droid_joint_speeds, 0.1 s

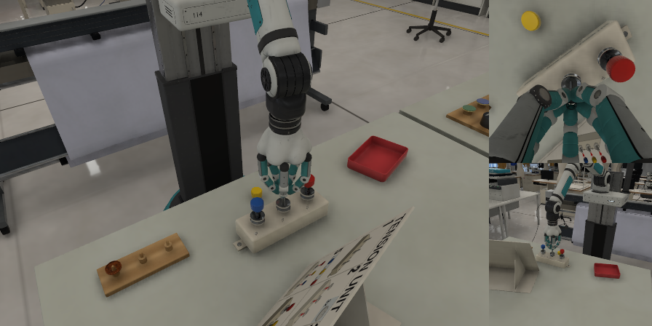R joints 6 58 80 0 42 -12, 680 -69 116, 0 0 -100, 99 11 0, 9, tips 0 -11 147, 12 -4 146, 8 11 147, -7 10 146, -10 -3 147. Torso joints 865. Camera 1174 -367 628, -73 31 -61, 43 90 -5

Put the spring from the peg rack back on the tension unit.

[0.01, 0.06, -0.04, 0.00, -0.02, -0.01, 1.00, 0.000, 0.000, 0.000, 0.000, 0.000, 0.000, -0.010, 0.001, -0.007, -0.011, -0.009, -0.008, 0.008, 0.011, -0.008, 0.000]
